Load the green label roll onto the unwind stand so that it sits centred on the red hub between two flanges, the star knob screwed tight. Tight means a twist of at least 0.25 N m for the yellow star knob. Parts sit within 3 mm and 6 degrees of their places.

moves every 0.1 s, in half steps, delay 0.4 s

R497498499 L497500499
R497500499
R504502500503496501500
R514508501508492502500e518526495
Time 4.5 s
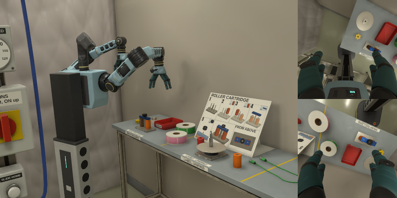C510 R513569721500600500419500559112t519434631i519566631m481566631r481434631e482517651 L449548794500600500581500441112t519566631i519434631m481434631r481566631e379520812

R530516504515484505500e529546490
R542530508518478508500e541568491
R552546514521468509500e549584497
R556562526525460507500e557602507
R556580542527452507500e563616522 L496498500
R547598563526444506500e568628542
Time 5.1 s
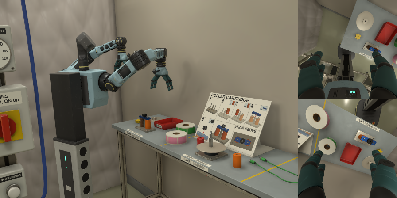C510 R517570722497600506416495554112t519434631i519566631m481566631r481434631e485521650 L449548794500600500581500441112t519566631i519434631m481434631r481566631e379519812

R534612587524434505500e567636568
R516622613522426501500e565630594
R494624635519416496500e554622619
R471618655516408491500e543604644
R448606668512402484500e529586659
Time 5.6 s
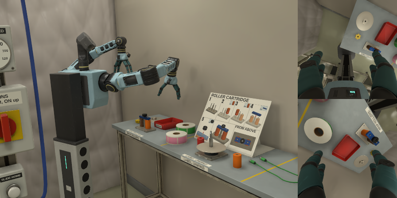C510 R529587730485597521404481521112t519434631i519566631m481566631r481434631e497543652 L449548794500600500581500441112t519566631i519434631m481434631r481566631e379520812

R431588673509400479500e515558667
R419568668506398474500e500538668
R415548657504400470500e485520663
R415530641502406467500e474506651
R420516622501414465500e467494632
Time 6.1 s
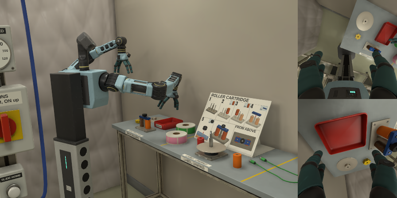C510 R526613761473595518412483455112t519434631i519566631m481566631r481434631e508568678 L449548794500600500581500441112t519566631i519434631m481434631r481566631e379519812

R430504602500426468500e465486612
R443498581499440470500
R457494562499454475500
R472492539499468482500
R483494519
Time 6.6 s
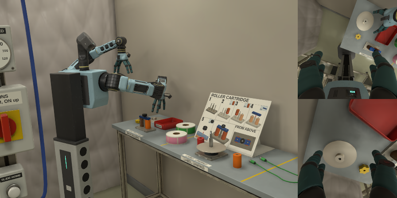C510 R509622793486599503462497408112t519434631i519566631m481566631r481434631e506573713 L449548794500600500581500441112t519566631i519434631m481434631r481566631e379519812

hold
hold
R499500498502500499500
hold
Rt500502500i500498500m500498500r500502500
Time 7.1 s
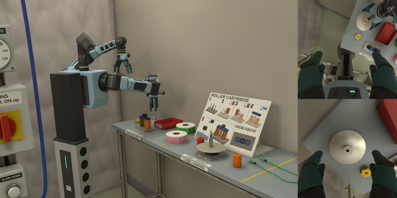C510 R502621804499600499489499401112t519434631i519566631m481566631r481434631e500570727 L449548794500600500581500441112t519566631i519434631m481434631r481566631e379520812

R495510499t500512500i500488500m500488500r500512500
R493526495t500512500
R490548494t500511500i500489500m500489500r500511500
R493566495t500511499i500490499m500490499r500510499
R493570495t500511500i500489500m500489500r500511500
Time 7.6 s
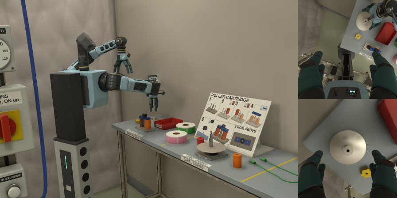C510 R502621804500600500489500401112t519436631i519565631m481565631r481435631e500570727 L449548794500600500581500441112t519566631i519434631m481434631r481566631e379520812

R496562498t500511500i500489500m500489500r500511500
R496548498502500499500t500511500i500488500m500488500r500512500
R497536499t500505500i500490500m500490500r500510500
R497522499t500505500i500496500m500496500r500504500
Rt500501500
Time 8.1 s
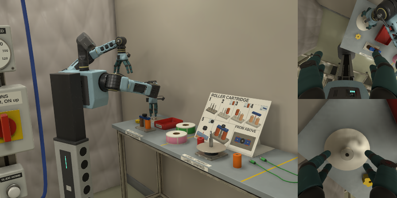C510 R501633803500600500489500401076t519455631i519547631m481547631r481453631e499574726 L449548794500600500581500441112t519566631i519434631m481434631r481566631e379520812

Rt500508499i500490499m500490499r500510499
Rt500502500i500497500m500497500r500503500
Rt500499500i500499500m500499500r500501500
Rt500497500
hold
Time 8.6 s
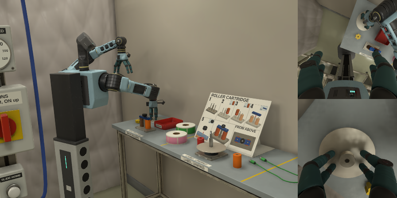C510 R501640803500600500489500401057t519464631i519537631m481537631r481463631e498577726 L449548794500600500581500441112t519566631i519434631m481434631r481566631e379520812

R496498498
R495496499
hold
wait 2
R498502497t500508500i500492500m500492500r500508500 L498524508500484500500t500492500i500508500m500508500r500492500e489496504
R497504495t500512500i500488500m500488500r500512500 L499552522500466500500t500488500i500512500m500512500r500488500e482500513
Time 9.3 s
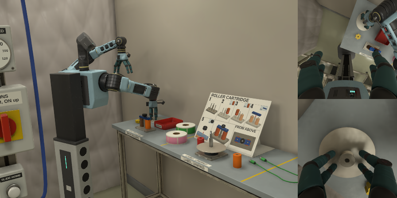C510 R501640803500600500489500401054t519465631i519535631m481535631r481465631e498577726 L449548794500600500581500441112t519566631i519434631m481434631r481566631e379520812

Rt500512500i500488500m500488500r500512500 L500590537500440500500t500489500i500512500m500512500r500488500
R496502498t500512501i500487500m500487500r500513500 L503618549500422500500t500489500i500511500m500511500r500489500
Ri500487500m500487500r500513500 L503638558500412500500t500489500i500511500m500511500r500489500
R497496499t500501499i500497499m500497499r500503499 L503644561500408500500t500489500i500511500m500511500r500489500
R499474498t500505496i500489495m500491495r500510495 L503644561502408499500t500489500i500511500m500511500r500489500
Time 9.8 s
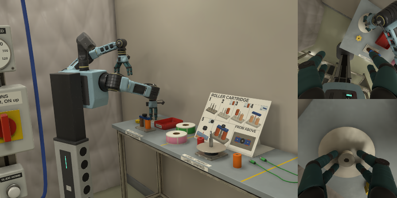C510 R501640803500600500489500401038t519473631i519527631m481527631r481473631e498577726 L449553796500600500587500451098t519557631i519442631m481442631r481558631e377519813

R499446498t500512493i500479489m500482490r500519490 L504642560502408499500t500490500i500511500m500511500r500489500
R501404495t500513495i500479490m500481491r500520491 L505630557502414499500t500497500i500504500m500504500r500496500
R501374486t500513495i500478490m500481491r500521490 L504616551502424499500t500490498i500516498m500516498r500484498
R502364455t500515495i500476488m500479490r500524488 L501590541502440499500t500497499i500503499m500503499r500497499
R504372422t499515494i500474487m500477489r500525487 L498566529502456499500t500488498i500516497m500516497r500484497
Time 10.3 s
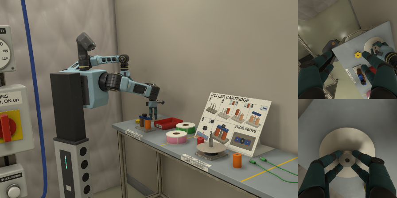C510 R501638803500600500489500401022t519480630i519518631m481517630r481483630e498577726 L451584810499600500599501516066t519540631i519458631m481458631r481542631e374528820

R508396389 L497536515502474499500t500503501i500497501m500497501r500503501
R511416370m500478489 Lt500504501i500496501m500496501r500504501
R515436358
R520446353 L497500499
R523454351
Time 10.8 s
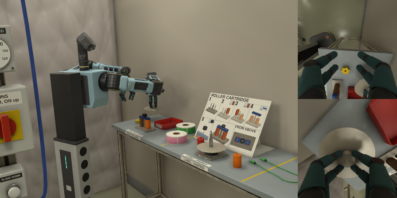C510 R502613794501600501489501401019t519482629i519517630m481515629r481484630e504569719 L451605820499600500580501561041t519529630i519472630m481472630r481528630e375538823

R524458348
R522460345 L497498499
R521460343
R520460346
R520462350497500502500
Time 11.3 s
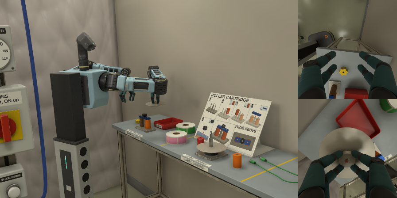C510 R506600764501600502489502401019t519482629i519517630m481515629r481484629e511563691 L451607820499600500578500563053t519535631i519466631m481466631r481534631e375539823

R518464363
R516466378
R509472403
R505480428
R501488458
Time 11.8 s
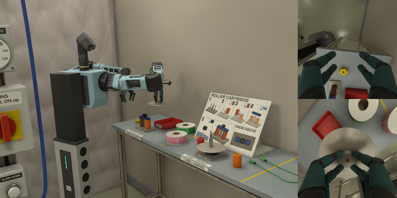C510 R511592731500600501489501401019t519482629i519517630m481515629r481484629e502553658 L451606820499600500578500563053t519535631i519466631m481466631r481535631e375539823

hold
R499496494
Ri500474486
hold
hold
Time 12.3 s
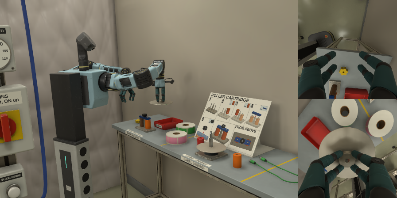C510 R513588714500600501489501401019t519482629i519517630m481515629r481484629e488545642 L451606820500600500578500563053t519535631i519466631m481466631r481535631e375539823

hold
L495498499
L493498500
hold
hold
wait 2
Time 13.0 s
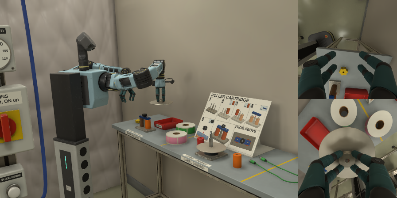C510 R513588713500600500489500401019t519482629i519517630m481515629r481484629e488545642 L451606820500600500578500563053t519535631i519466631m481466631r481535631e375539823

L497498499 B500497498
B499491494
B497485490
B496479486
L500498493502500499500 B496473482
B495467478
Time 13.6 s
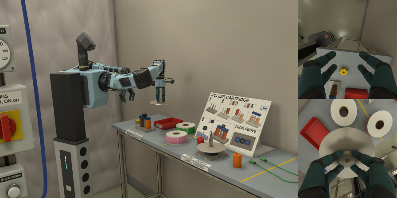C510 R513588713500600500489500401019t519482629i519517630m481515629r481484629e488545641 L451606820500600500578500563053t519535631i519466631m481466631r481535631e375539823

B494462474
B492457471
B492452468
B491448465
Ri501473486m501479490r501524488 B490445463
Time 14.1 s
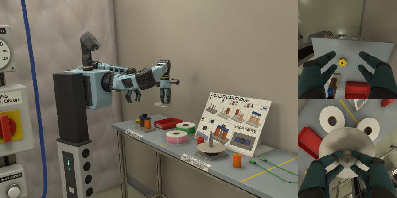C510 R522588697500600500483500401019t519482629i519517630m481515629r481484629e492545626 L466606807500600500581500558053t519535631i519466631m481466631r481535631e390539814

B489443461
B489440460
B489438458
B489437457
B488437457
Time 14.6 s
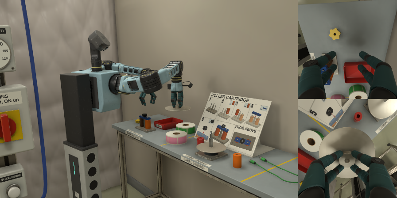C510 R537588660500600500471500404018t519482629i519517630m481515629r481484629e498545594 L495606776500600501588500548053t519535631i519466631m481466631r481535631e420539793

B488437458
B489438458
B489439459
B489441460
Rt499514495i501473485m501479490r501524488 B490444462
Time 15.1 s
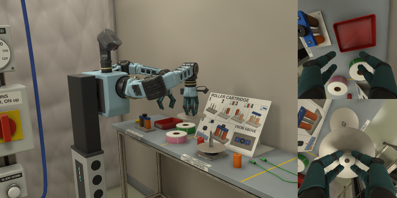C510 R549588612500600500456500410018t519482629i519517630m481515629r481484629e501545553 L526606733500600501594500533053t519535631i519466631m481466631r481535631e455539761

B491447464
B491451467
B492455470
B493460473
B494465476
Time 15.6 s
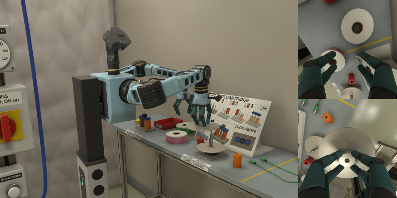C510 R554588563500600500443500418019t519482629i519517630m481515629r481484629e497545512 L549606687500600501598500519053t519535631i519466631m481466631r481535631e483539726

B495470480
B497476484
B498482488
B498489492
B499495496
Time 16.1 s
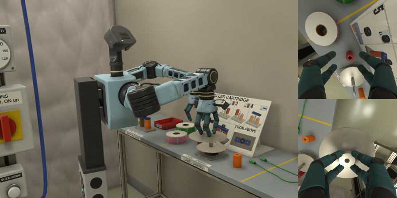C510 R552588528500600501435500424019t519482629i519517630m481514629r481484629e490545484 L561606652500600501600500508053t519535631i519466631m481466631r481535631e499539698

Ri501473485m501479490r501524488
Ri501473485m501479490r501524488
Ri501473485m501480490r501524487
Ri501473485m501480490r501524487
Ri501473485m501480490r501524487
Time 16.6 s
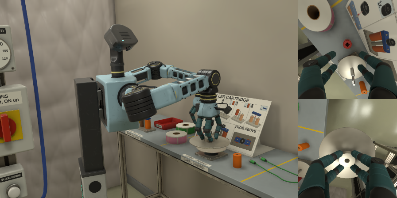C510 R551588515500600501432500427019t519482629i519517630m481514629r481484629e487545474 L564606638500600501600500504053t519535631i519466631m481466631r481535631e505539687

Ri501473485m501480490r501524488
Ri501473485m501480490r501524488
Ri501473485m501480491r501524488
Ri501473485m501480491r501524488
Ri501473485m501480491r501524488
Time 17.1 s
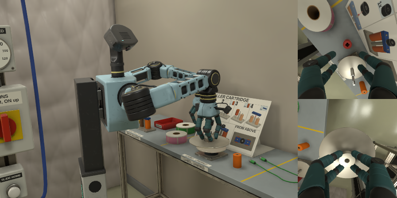C510 R551588516500600500432500427019t519482629i519517630m481514629r481484629e487545474 L564606639500600501600500504053t519535631i519466631m481466631r481535631e505539687

Ri501473485m501480490r501524488
Ri501473485m502480490r501524488
Ri501473485m502480490r501524488 L496504505
Ri501473485m502480491r502524488 L498520513
Ri501473485m502480491r502524488 L499542519
Ri501473485m502480491r502524488 L499568522
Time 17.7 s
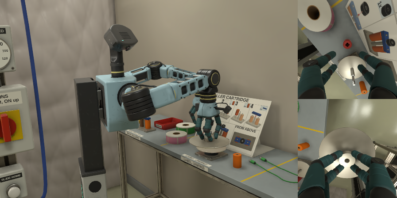C510 R551588516500600500432500427019t519482629i519517630m481514629r481484629e487545474 L564606639500600501600500504053t519535631i519466631m481466631r481535631e505539687

Ri502473485m502480491r502524488 L499586519
Ri502473485m502480491r502524488 L498592513
Ri502473484m502480490r502524487 L498588508
Ri502473484m502480490r502524487 L498576504499500498500
Ri502473485m502480491r502524488 L497560502
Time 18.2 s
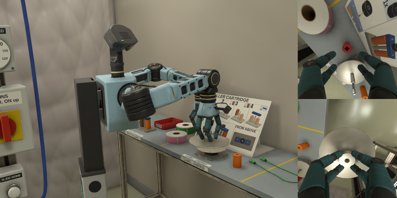C510 R551588516500600500432500427019t519482629i519517630m481514629r481484629e487545474 L564615641500600500600500504053t519535631i519466631m481466631r481535631e505542688

Ri502473485m502480491r502524488 L497544502
Ri502473485m502480491r502524488 L498528501
Ri502473485m502480491r502524488 L498514501
Ri502473485m502480491r502524488
Ri502473485m502480491r502524488
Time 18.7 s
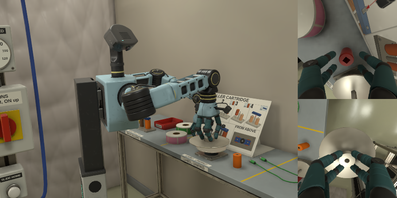C510 R551588516500600500432500427018t519482629i519517629m481514629r481484629e487545474 L565632643500600500600500504053t519535631i519465631m481466631r481535631e507551687

Ri502473485m502480491r502524488
Ri502473485m502480491r502524488
Ri502473485m502480491r502524488 Lt500490500i500510500m500510500r500490500
Ri502473485m502480491r502524488 L497502502t500488500i500512500m500512500r500488500
Ri502473485m502480491r502524488 L495502503t500488500i500512500m500512500r500488500
Ri502473485m502480491r502524488 Lt500488500i500513500m500513500r500487500
Ri502473485m502480491r502524488 L497500502t500488500i500513500m500513500r500487500
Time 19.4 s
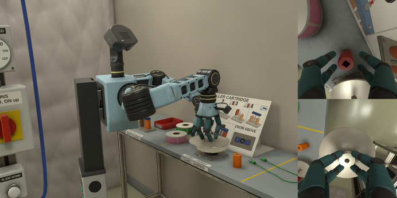C510 R551588516500600500432500427018t519482629i519517629m481514629r481484629e487545474 L565635643501600500600499504053t519535631i519465631m481466631r481535631e507553687

Ri502473485m502480491r502524488 Lt500497499i500504499m500504499r500496499
Ri502473485m502480491r502524488 L496492500t500493497i500512495m500512495r500489495
Ri502473485m502480491r502524488 L496472500t500487494i500521490m500521490r500480490
Ri502473485m502480491r502524488 L497442499500502500500t500484493i500525488m500525488r500475488
Ri502473485m502480491r502524488 L499406494500506500500
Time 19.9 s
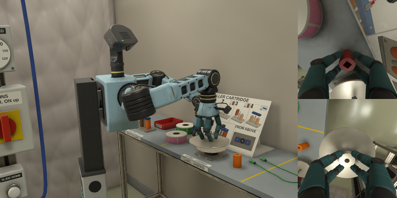C510 R551588516500600500432500427018t519482629i519517629m481514629r481484629e487545474 L565635643501600500600499504019t519518632i519482632m481482632r481518632e507553687

Ri502473485m502480491r502524488 L501382481500512500500i500523489r500477489
Ri502473485m502480491r502524488 L505372460500518500500
Ri502473485m502480491r502524488 L510372441500524500500
Ri502473485m502480491r502524488 L514376423500528500500
Ri502473485m502480491r502524488 L517384412500528500500
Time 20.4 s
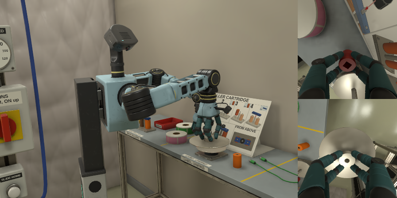C510 R551588516500600500432500427018t519482629i519517629m481514629r481484629e487545474 L565627642501600500600499503015t519515630i519484630m481484630r481516630e506549688

Ri502473485m502480491r502524488 L520390406500528500500
Ri502473485m502480491r502524488 L522400405500528500500
Ri502473485m502480490r502524487 L521414407500526500500
Ri502473485m502480490r502524487 L516442419500522500500
Ri502473485m502480491r502524488 L509484447499516498500
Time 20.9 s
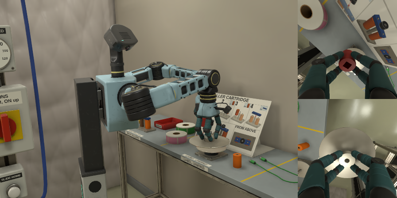C510 R551588516500600500432500427018t519482629i519517629m481514629r481484629e487545474 L568600629501600500599499485015t519515630i519484630m481484630r481516630e509538679

Ri502473485m502480491r502524488 L502514476499510498500
Ri502473485m502480491r502524488 L497520495499506498500
Ri502473485m502480491r502524488
Ri502473485m502480491r502524488
Ri502473485m502480491r502524488 L497500502
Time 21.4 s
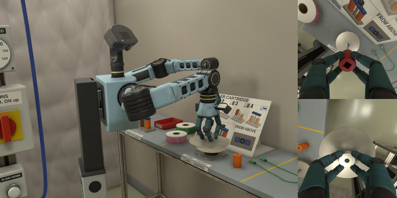C510 R551588516500600500432500427018t519482629i519517629m481514629r481484629e487545474 L572584610500600500595500468014t519515630i519484630m481485630r481516630e512534659

Ri502473485m502480491r502524488
Ri502473485m502480490r502524487 L497508502
Ri502473485m502480490r502524487 L495530507500504500500
Ri502473485m502480491r502524488 L494556510498508501500
Ri502473485m502480491r502524488 L494582510498510501500
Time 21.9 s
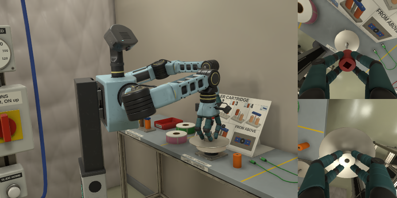C510 R551588516500600500432500427018t519482629i519517629m481514629r481484629e487545474 L572587609501600500594499465014t519515630i519484630m481485630r481516630e512536659

Ri502473485m502480491r502524488 L495592507498508501500e509534504
Ri502473485m503480491r502524488 L496584505500506500500e507534500
Ri502473485m503480491r502524488 L496568500e505528497
Ri502473485m503480491r502524488 L496548500
Ri502473485m503480490r502524487 L497534502500500500500
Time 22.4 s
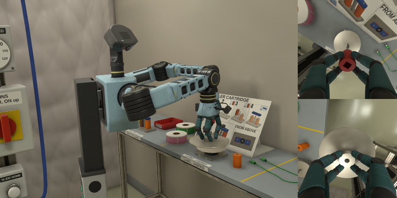C510 R551588516500600500432500427018t519482629i519517629m481514629r481484629e487545474 L572595610500600500592500462014t519515630i519484630m481485630r481516630e513539661

Ri502473485m503480490r502524487
Ri502473485m503480491r503524488 L497506502t499487495i501523489m501523489r501478490
Ri502473485m503480491r503524488 L497500502
Ri502473485m503480491r503524488 Li501523489m501523489r501478490
Ri502473485m503480491r503524488 Li501523489m501523489r501478490
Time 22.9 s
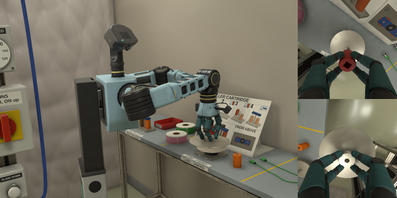C510 R551588516500600500432500427018t519482629i519517629m481514629r481484629e487545474 L572610610500600500591500459014t520515630i519484630m481485630r481515630e514545661

Ri502473484m503480490r503524487 Li501523489m501523489r501478490
Ri503473484m503480490r503524487 L496502500i501523489m501523489r501478490
Ri503473485m503480491r503524488 L495506499i501523489m501523489r501478490
Ri503473485m503480491r503524488 L495510499i501523489m501523489r501478490
Ri503473485m503480491r503524487 L496510500i501523489m501523489r501478490
Ri503473485m503480490r503524487 L497510502t498487495i501523489m501523489r501478490
Ri503473485m503480490r503524487 L498512504i502523489m502523489r502478490
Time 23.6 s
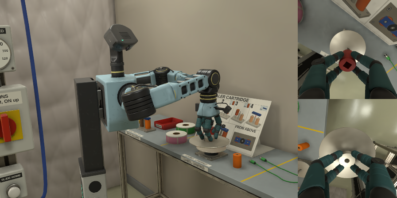C510 R551588516500600500432500427018t519482629i519516629m481514629r481484629e487545474 L572611610499600500591500460014t520515630i519484630m481485630r481516630e514546661

Ri503473485m503480490r503524487 L497512502i502523489m502523489r502478490
Ri503473485m503480491r503524487 L497512502i502523489m502523489r502478490
Ri503473485m503480491r503524487 L497510502i502523489m502523489r502478490
Ri503473485m503480491r503524487 L497510502i502523489m502523489r502478490
Ri503473485m503480491r503524487 L497512502i502523489m502523489r502478490
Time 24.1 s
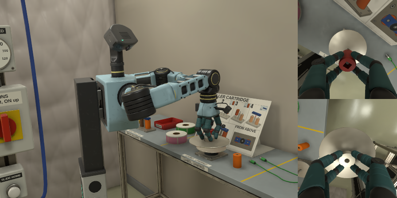C510 R551588516500600500432500427018t519482629i519516629m481514629r481484629e487545474 L572614610499600500591500460014t519515630i519485630m481485630r481516630e514547661

Ri503473485m503480491r503524487 L497512502i502523489m502523489r502478490
Ri503473485m503480491r503524487 L497512502i502523489m502523489r502478490
Ri503473485m503480491r503524487 L497512502i502523489m502523489r502478490
Ri503473485m503480491r503524487 L496512500i502523489m502523489r502478490
Ri503473485m503480491r503524487 L496512500i502523489m502523489r502478490
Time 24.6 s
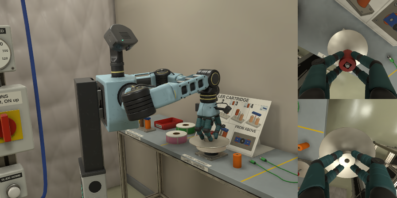C510 R551588516500600500432500427018t519482629i519516629m481514629r481484629e487545474 L572617610499600500591500460014t519515630i519485630m481485630r481516630e515548661

Ri503473485m503480491r503524487 L496512500i502523489m502523489r502478490
Ri503473485m503480491r503524487 L497512502i502523489m502523489r502478490
Ri503473485m503480491r503524487 L497512502i502523489m502523489r502478490
Ri503473485m503480491r503524487 L497510502i502523489m502523489r502478490
Ri503473485m503480491r503524487 L497510502i502523489m502523489r502478490
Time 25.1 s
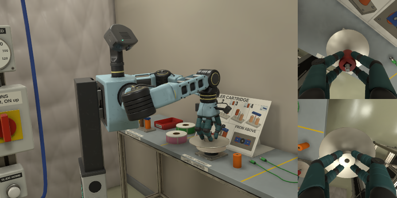C510 R551588516500600500432500427018t519482629i519516629m481514629r481484629e487545474 L572620610499600500591500460014t519515630i519485630m481485630r481516630e515550660

Ri503473485m503480491r503524487 L497510502i502523489m502523489r502478490
Ri503473485m503480491r503524487 L497512502i502523489m502523489r502478490
Ri503473485m503480491r503524487 L497512502i502523489m502523489r502478490
Ri503473485m503480491r503524487 L497512502i502523489m502523489r502478490
Ri503473485m503480491r503525487 L497510502i502523489m502523489r502478490
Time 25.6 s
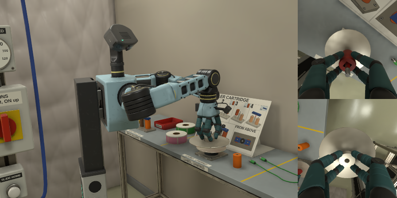C510 R551588516500600500432500427018t519482629i519516629m481514629r481484629e487545474 L572623610499600500591500460014t519515630i519485630m481485630r481516630e515551660

Ri503473485m503480491r503525487 Li502523488m502523488r502478489
Ri503473485m503480491r503524487 L497498502i502523489m502523489r502478490
Ri503473485m503480491r503524487 Li502523489m502523489r502478490
Ri503473485m503480491r503525487 Li502522489m502522489r502478490
Ri503473485m503480491r503525487 Li502523489m502523489r502478490
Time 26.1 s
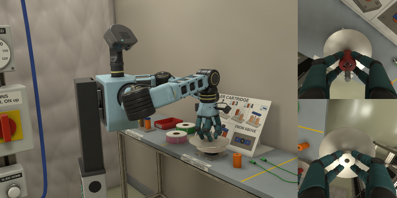C510 R550588516500600500432500427018t519482629i519516629m481514629r481484629e487545474 L572625610500600500591500460014t519515630i519485630m481485630r481516630e515553660

Ri503473485m503480491r503525487 Li502523489m502523489r502478490
Ri503473485m503480491r503524487 Li502523489m502523489r502478490
Rt498514495i503473485m503480491r503525487 Lt499491497i502516493m502516493r502484494
Ri503473485m503480491r503525487 Lt500497499i500505498m500505498r500495498
Ri503473485m503480491r503525487 L498496501t500501500i500499500m500499500r500501500
Rt499514495i503473485m503480490r503524487 L497494502t500503500i500497500m500497500r500503500
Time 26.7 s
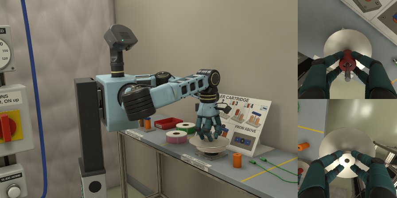C510 R551588516500600500432500427018t519482629i519516629m481514629r481484629e487545474 L572624610500600500591500460014t519516630i519485630m481485630r481516630e515552660

Ri503473485m503480490r503524487 L497488502t500505500i500495500m500494500r500505500
Ri503473485m503480490r503524487 L497474502t499520500i500480500m500480500r500519500
Ri503473485m503480490r503524487 L497454502t499533500i500466499m500467499r500533499
Ri503473485m503480491r503524487 L496418509t499537500i500462500m500462500r500538500
Ri503473485m503480491r503524487 L492386523500498500500t500528501i500467500m500467500r500533500
